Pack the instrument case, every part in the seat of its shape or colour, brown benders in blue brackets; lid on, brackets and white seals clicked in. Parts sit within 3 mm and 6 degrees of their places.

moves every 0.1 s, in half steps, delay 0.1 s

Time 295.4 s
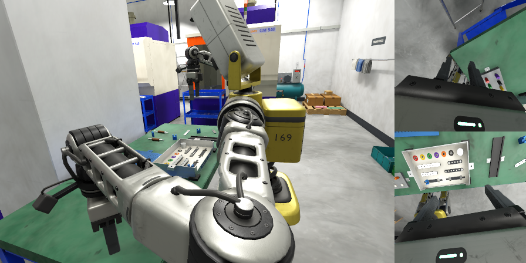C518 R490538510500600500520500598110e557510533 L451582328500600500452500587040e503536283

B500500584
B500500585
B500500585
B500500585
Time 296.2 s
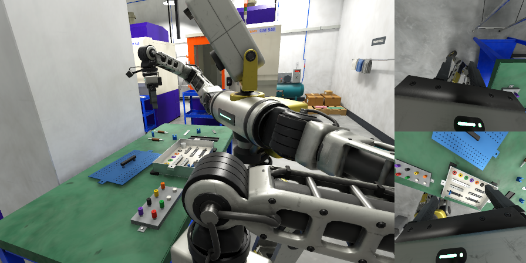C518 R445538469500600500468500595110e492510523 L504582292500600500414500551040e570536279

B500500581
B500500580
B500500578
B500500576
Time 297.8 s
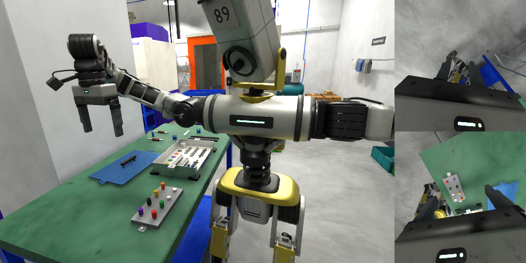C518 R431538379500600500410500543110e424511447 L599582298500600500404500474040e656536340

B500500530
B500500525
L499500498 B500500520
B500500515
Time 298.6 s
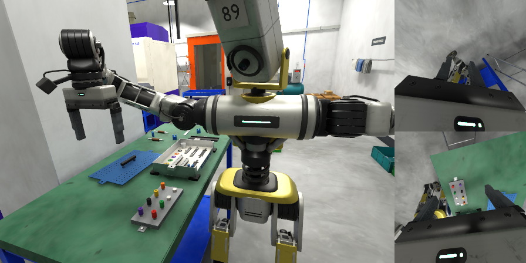C518 R435538367500600500405500532110e419511432 L611582305500600500407500463040e664536354

hold
B496500500
B488500500
B479500500
B470500500
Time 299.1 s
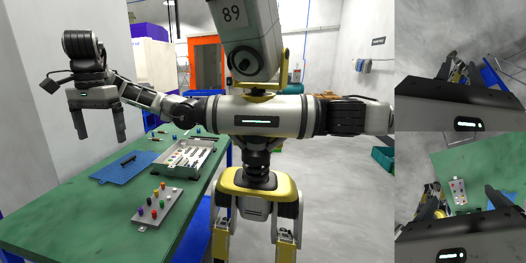C518 R436538370500600500405500532110e420511434 L612582308500600500407500463040e664536356

B462500499
B454500499
B448500499
B442500499
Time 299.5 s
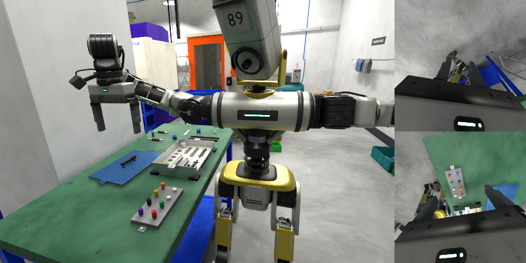C518 R441538387500600500405500532110e425511449 L618582325500600500407500463040e669536371

B438500498
B435500498
B433500498
B432500498
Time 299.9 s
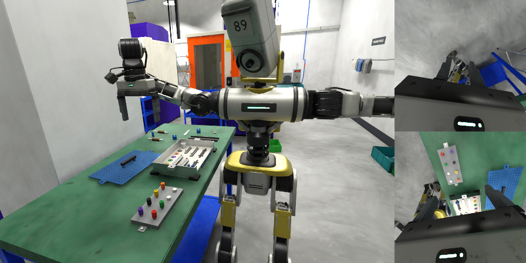C518 R450538414500600500405500533110e434511475 L626582351500600500407500463040e678536396

B432500499
B434500499
B436500498
B440501498
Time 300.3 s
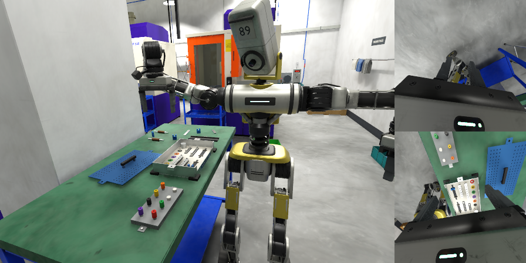C518 R460538443500600500406500533110e444511504 L636582379500600500407500464040e687536424

B445500499
B452500499
B459500499
B466500499
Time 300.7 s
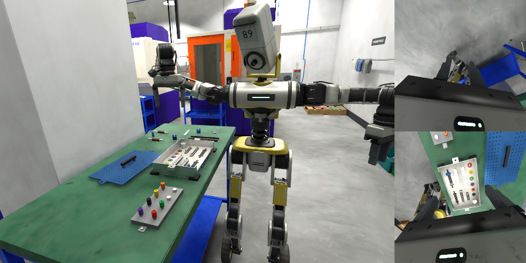C518 R468538466500600500406500533110e453511528 L643582401500600500407500464040e695536447

B474500499
B483500500
B492500500
hold
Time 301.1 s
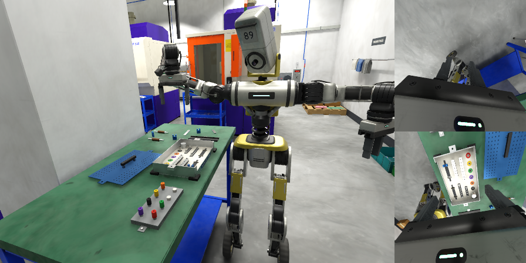C518 R471538475500600500406500534110e457511540 L647582411500600500407500464040e699536458

hold
hold
hold
hold
B500500496
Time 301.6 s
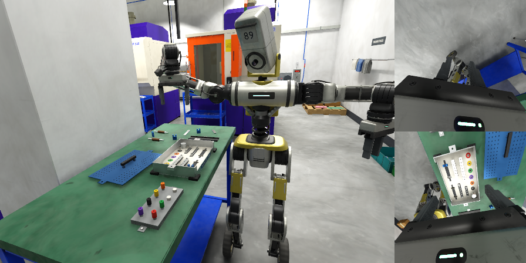C518 R471538475500600500406500534110e457511540 L646582410500600500407500464040e700536458

B500500487
B500500475
B500500463
R499500502 L498500499 B500500453
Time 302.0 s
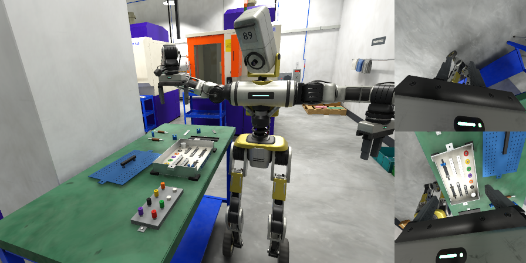C518 R470538479500600500407500537110e458511545 L642582408500600500405500468040e697536454

B500500444
B500500436
B500500430
R501500502 B500500426
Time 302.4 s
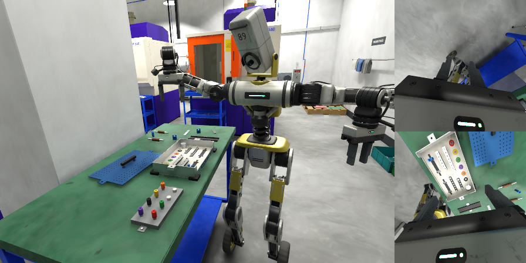C518 R465538499500600500415500552110e465511565 L623582399500600500401500484040e685536435

B500500424
B500500424
B500500426
B500500430
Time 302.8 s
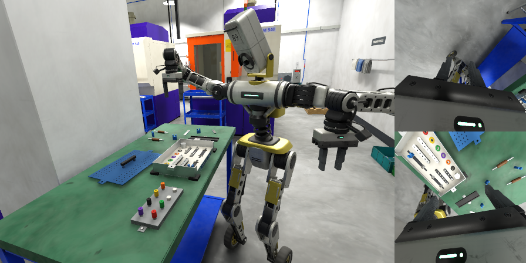C518 R465538526500600500429500571110e480512591 L596582392500600500400500508040e664536413

B500500435
B500500442
B500500450
R499500498 B500500460
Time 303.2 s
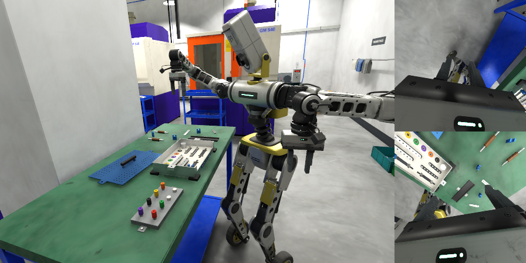C518 R470538549500600500445500583110e498512610 L571582392500600500404500528040e642536398

B500500472
R499500498 L502500499 B500500484
R499500498
L502500499
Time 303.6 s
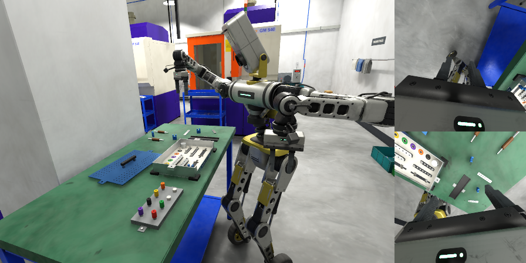C518 R474538559500600500453500588110e507511617 L560582393500600500407500536040e632536393

hold
hold
hold
hold
R499502502500504500500
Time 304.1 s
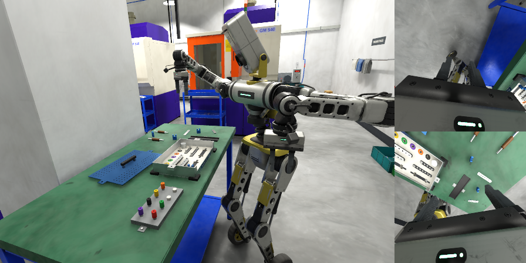C518 R474538559500600500453500588110e507511617 L560582393500600500407500536040e632536393

R497502505500508500500
R496504507500512500500e505502505
R494508510498518501500
R493510512498522501500e508508508
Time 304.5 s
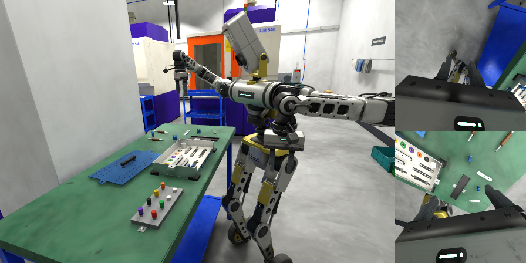C518 R473539560500600500460500591110e507512617 L560582393500600500407500536040e632536393

R490512515498526501500e513504509
R488512518498530501500e511508510
R489514520498534501500e509514510
R489518522498536501500e511514510
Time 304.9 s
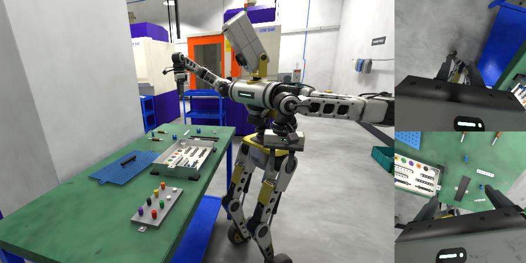C518 R471542564500600498480502598110e509514619 L560582393500600500407500536040e632536393

R489522520498538499500e508516508
R487524520498542499500e509518510
R487526520498544499500e509520510
R486528518498544499500e506522509
